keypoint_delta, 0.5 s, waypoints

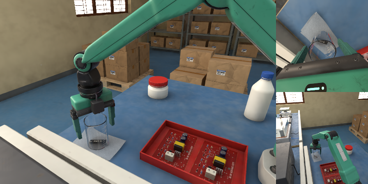R -137 352 460, 0 100 0, 81 0 59, 100. Camera 419, -1 44 90, 100 1 0

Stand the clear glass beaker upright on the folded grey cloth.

R524409493
